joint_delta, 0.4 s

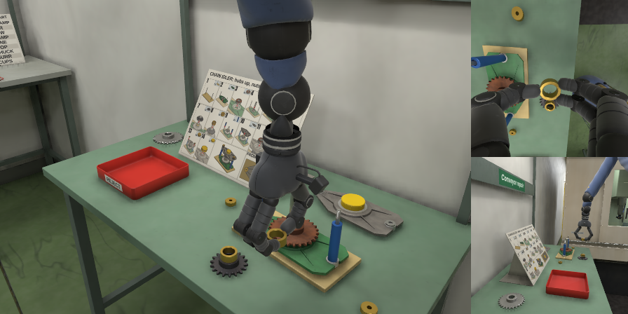R joints 24 138 -90 130 -25 8 -51, 81 -752 131, 1 0 -100, -74 68 0, 26, tips 0 -26 158, 15 23 160, -15 22 160. Torso joints 703. Base. Camera -477 -731 562, 90 8 -44, 9 -100 0

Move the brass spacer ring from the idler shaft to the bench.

R512417444477532428493485t500506498i500493497m500495497 B500500500
